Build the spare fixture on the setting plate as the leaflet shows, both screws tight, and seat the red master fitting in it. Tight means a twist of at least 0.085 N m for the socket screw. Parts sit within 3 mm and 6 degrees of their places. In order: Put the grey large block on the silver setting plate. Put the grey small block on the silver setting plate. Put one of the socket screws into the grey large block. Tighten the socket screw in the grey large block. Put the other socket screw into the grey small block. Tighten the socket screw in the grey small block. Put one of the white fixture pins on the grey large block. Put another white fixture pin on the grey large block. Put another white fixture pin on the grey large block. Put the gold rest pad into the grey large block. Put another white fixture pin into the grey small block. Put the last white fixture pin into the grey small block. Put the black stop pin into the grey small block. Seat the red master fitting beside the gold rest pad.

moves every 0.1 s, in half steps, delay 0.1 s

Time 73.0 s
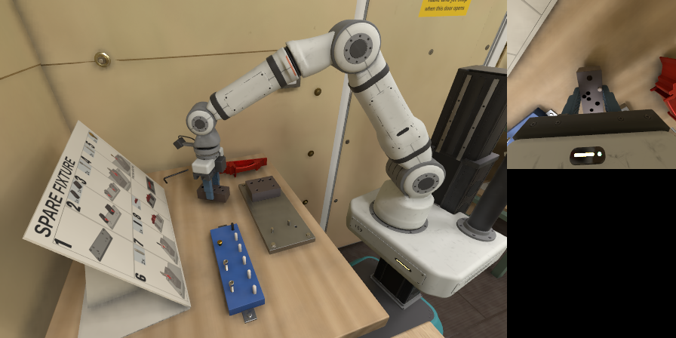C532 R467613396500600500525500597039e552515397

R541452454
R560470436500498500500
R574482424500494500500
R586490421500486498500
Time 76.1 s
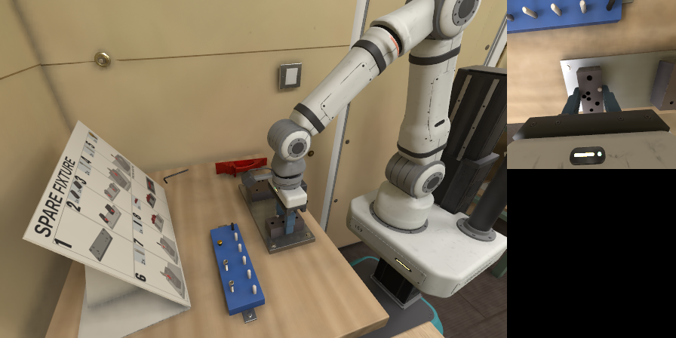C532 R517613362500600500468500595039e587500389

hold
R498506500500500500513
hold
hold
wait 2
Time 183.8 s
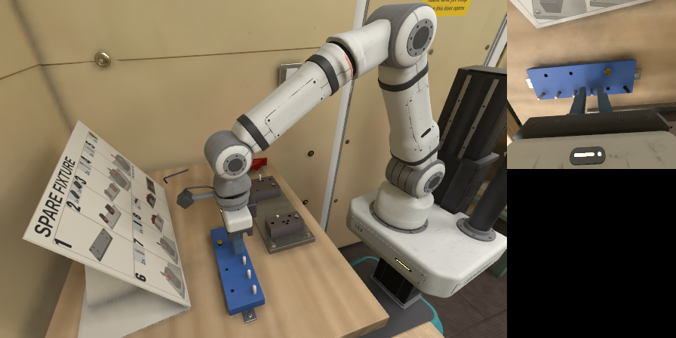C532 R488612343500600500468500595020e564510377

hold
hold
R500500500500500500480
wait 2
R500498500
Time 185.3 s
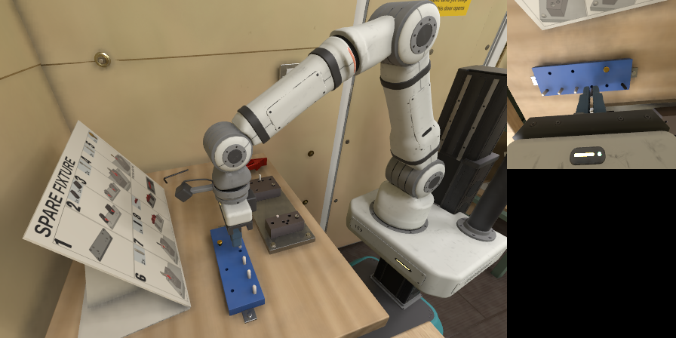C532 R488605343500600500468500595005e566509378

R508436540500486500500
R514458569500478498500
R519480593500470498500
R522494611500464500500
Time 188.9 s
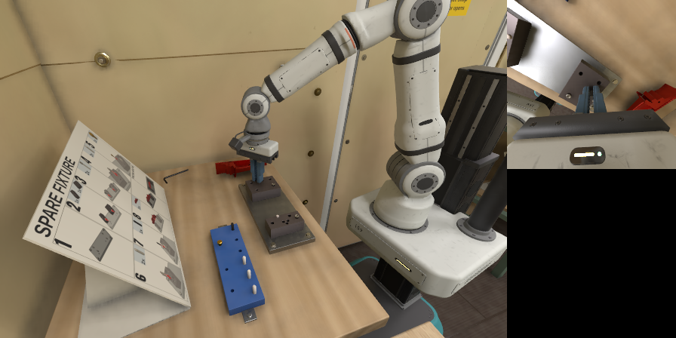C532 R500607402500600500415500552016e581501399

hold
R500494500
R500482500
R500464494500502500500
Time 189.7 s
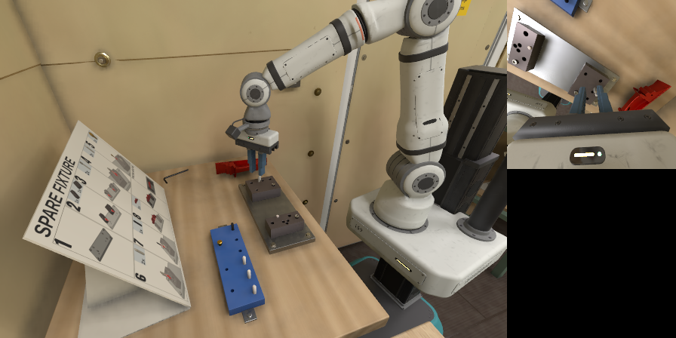C532 R500597397500600500418500557020e585500398

R488506393500532498500
R487508385500536500500
R487510381500536500500
R489510380500536500500
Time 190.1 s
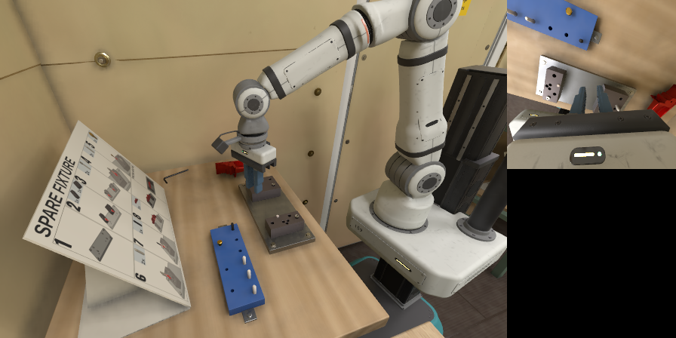C532 R497598373500600501435499576020e581501391

R487510383498536500500
R487510385498536500500
R487508387498534500500
R490510398500530500500
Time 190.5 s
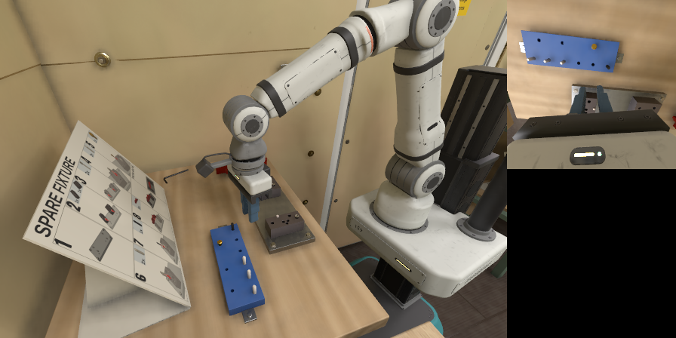C532 R495600350500600500456500590020e574505382

R491512416500524500500
R495518444498516500500
R496524468498510500500
R497524486
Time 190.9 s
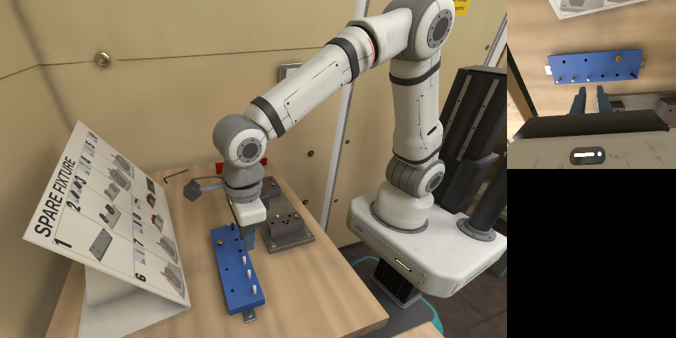C532 R494603337501600500468500595020e570508376

R500518494
hold
hold
R500500500
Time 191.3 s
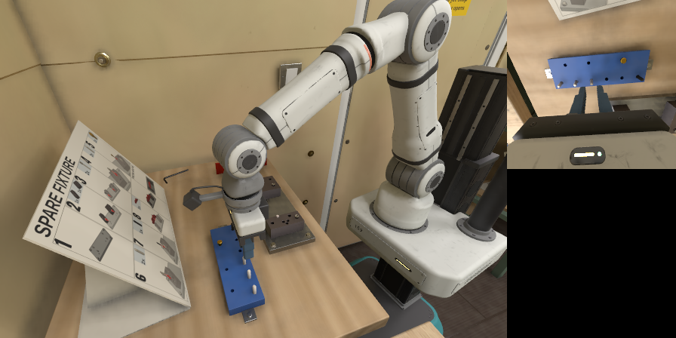C532 R494606336501600500468500595020e569508376

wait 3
R500510502
R500520502500502502500
R500528500
R500528498
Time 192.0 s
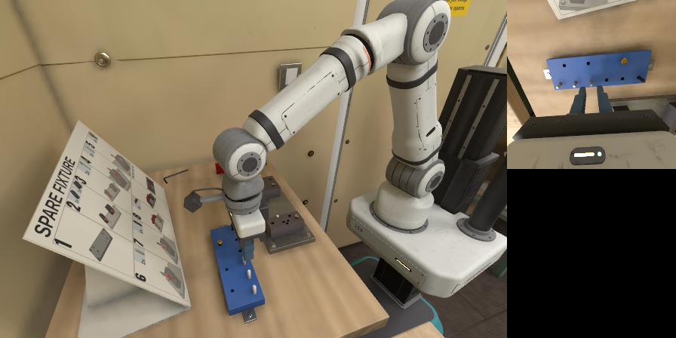C532 R494608336500600500469500595020e568509375

R500522500
R500514500
hold
hold
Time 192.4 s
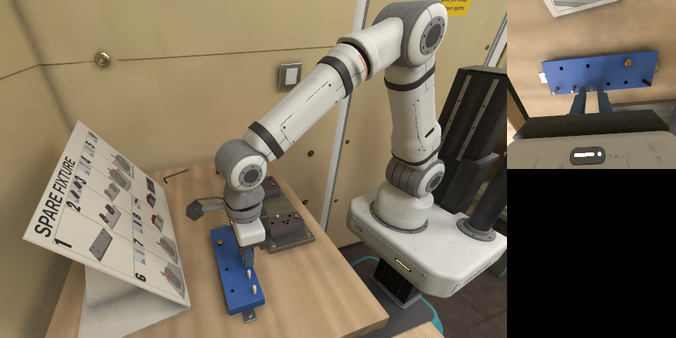C532 R494612336500600500469500595020e567510375

R500500500500500500480
hold
hold
hold
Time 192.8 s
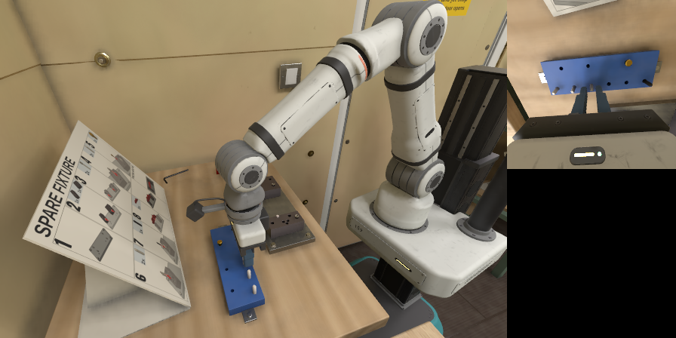C532 R494612336500600500469500595007e567510375

hold
hold
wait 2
R500488500
R500474500
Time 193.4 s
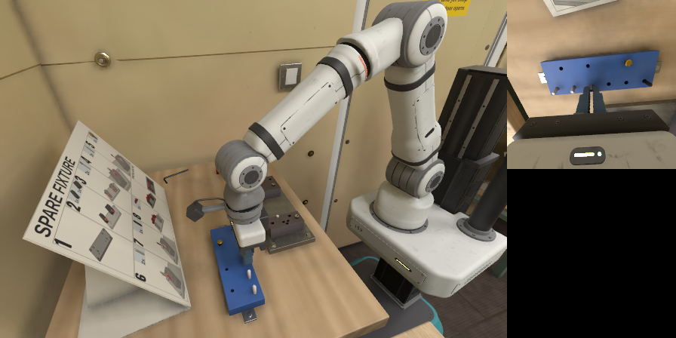C532 R494612336500600500469500595005e567510375

R500450502
R502434504
R503426518500504500500
R508436536500510500500
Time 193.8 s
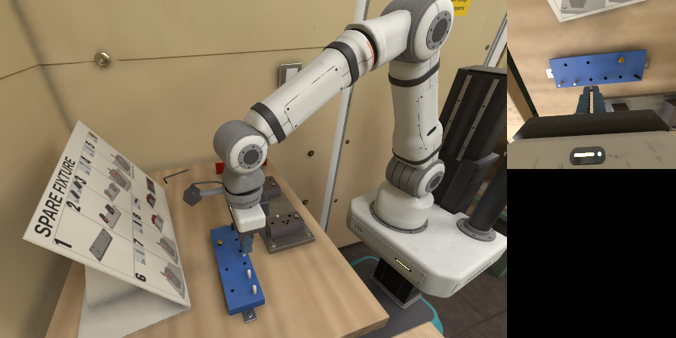C532 R494602337500600500469500595005e570508376

R512456563500518500500
R517478587500524498500
R518492605500528498500
R521496613500532500500
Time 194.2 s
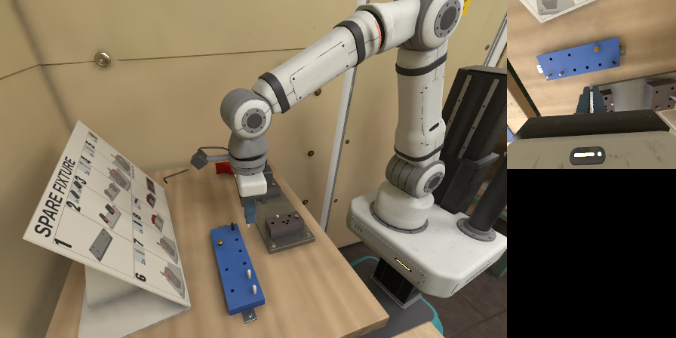C532 R496594350500600499482501598005e577504383

R521496617502534500500
R523494619502534500500
R521496617502532500500
R521496617502532500500
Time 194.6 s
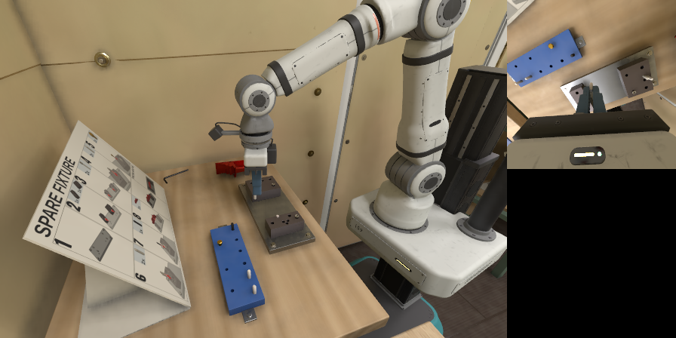C532 R501593377500600499508501600005e586500393

R521496613502532500500
R518496607502530500500
R517500591502526500500
R512506571502520500500
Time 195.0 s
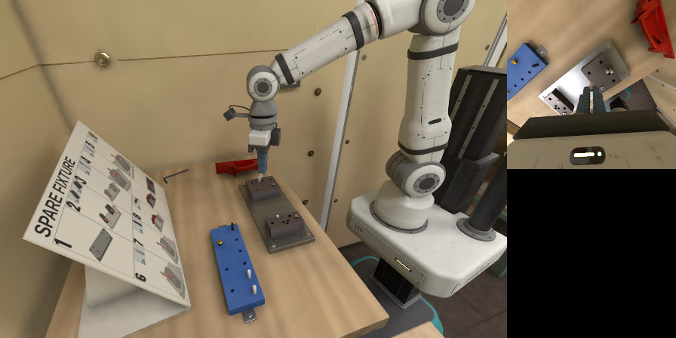C532 R504593396500600500526500597005e590499397

R507516546500512500500
R503524524500506500500
R500522508
R500514502
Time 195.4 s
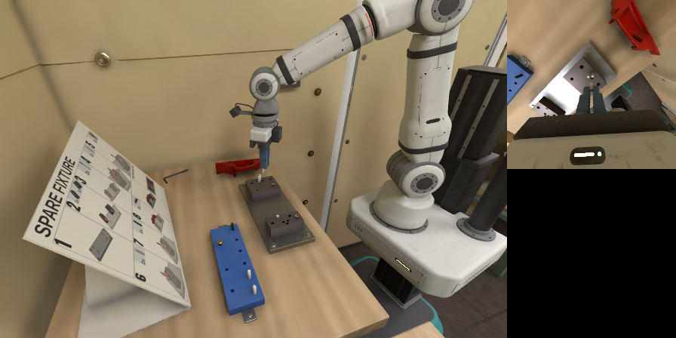C532 R506597404500600500534500594005e590499399

R500506500
hold
hold
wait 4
R500512500
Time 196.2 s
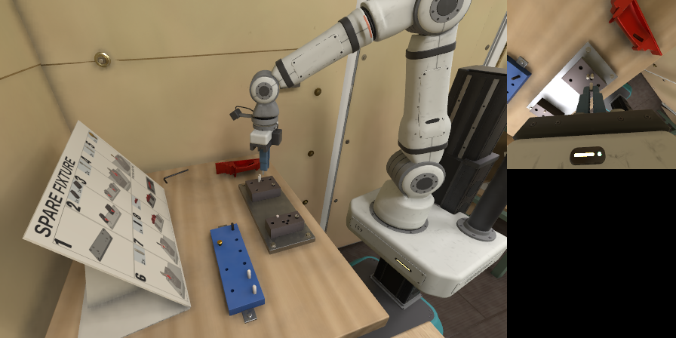C532 R506598404500600500534500594005e590499399

R500522502
R498530502
R498526502
R500526500
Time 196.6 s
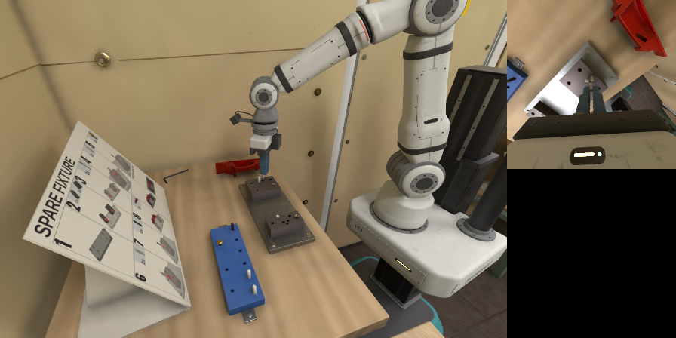C532 R505602404500600500534500594005e588499399

R500524500
R500520500
R500514500
hold
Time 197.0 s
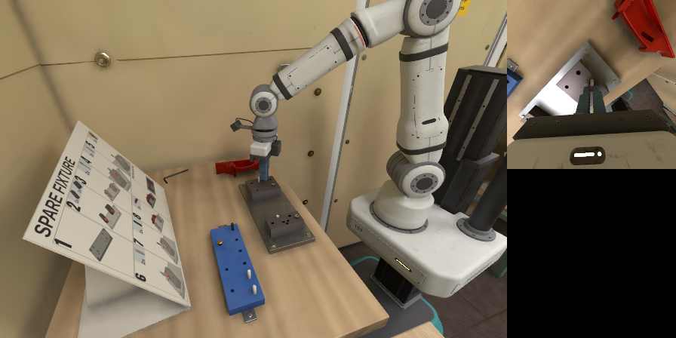C532 R505606405500600500534500594005e586500399

hold
hold
R500500500500500498515
hold
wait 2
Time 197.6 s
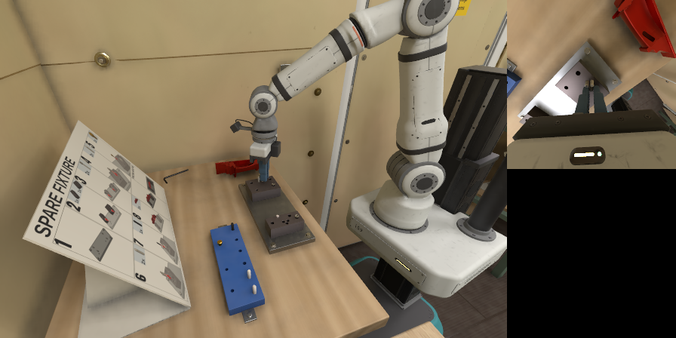C532 R505607405501600500534500594012e585500399

hold
hold
R500492500
R500480500
R498462492500498502500
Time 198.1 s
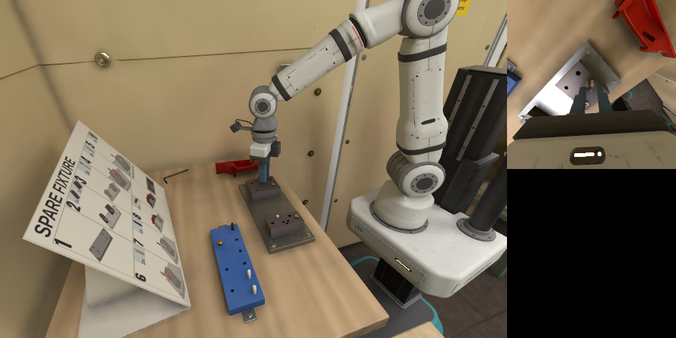C532 R505606405501600500534500594020e585500399

R491446480500494502500
R479450455500486500503
R464474428500476498500
R450500405500468498500
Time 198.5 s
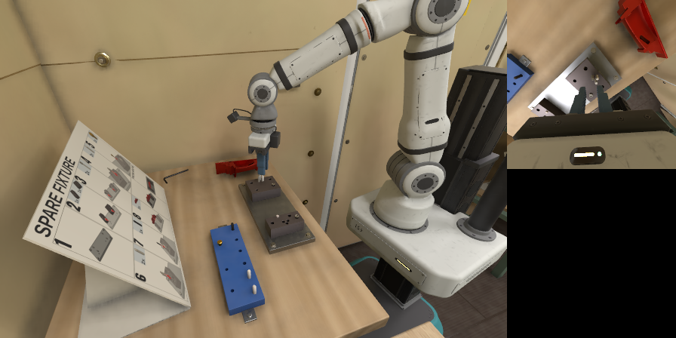C532 R503597399500600500527500596020e586500397

R444510393500462500500
R444512389500460500500
R441514387500460500500
R441514387498462500500
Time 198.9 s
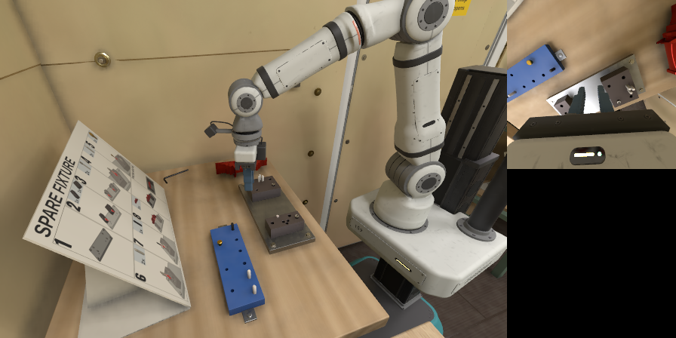C532 R493598380500600501505499600023e578502393

R443514387498462502500
R448512397498466502500
R455514412498470500500
R466518438498478500500
